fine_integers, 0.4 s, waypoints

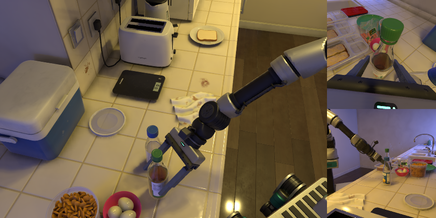R 469 -412 99, 75 0 -66, 0 -100 0, 88. Camera 639 -72 853, -34 -57 -75, -86 52 -1
46862,-41207,9855,28642,-3,12863,8755

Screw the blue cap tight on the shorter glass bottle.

45703,-41155,23205,29100,1229,11135,8755
